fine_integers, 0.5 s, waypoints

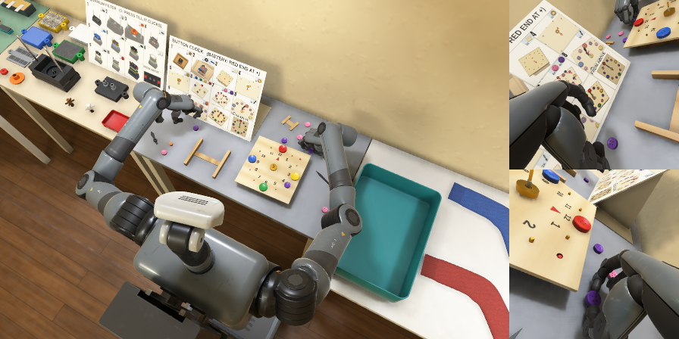R 678 -36 6, 0 -1 -100, 19 98 -1, 8, tips 16 28 107, 25 62 109, 6 44 65, -13 41 58. L 531 430 109, 0 0 -100, -81 58 0, 23, tips 18 -19 108, 26 -74 109, 6 -44 75, -13 -40 66. Base. Camera -41 -221 1283, 38 24 -89, 48 -88 -4
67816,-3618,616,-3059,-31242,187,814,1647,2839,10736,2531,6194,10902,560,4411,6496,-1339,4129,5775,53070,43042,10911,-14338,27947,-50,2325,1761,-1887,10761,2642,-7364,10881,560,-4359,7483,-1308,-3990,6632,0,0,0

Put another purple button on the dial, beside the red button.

63190,594,6773,3651,-31177,181,0,1731,3232,10609,2438,5742,10721,560,4492,6370,-1324,4116,5780,53058,43037,10925,-14337,27946,-51,2317,1753,-1882,10761,2640,-7370,10876,560,-4360,7493,-1330,-4003,6603,-1,-1,1
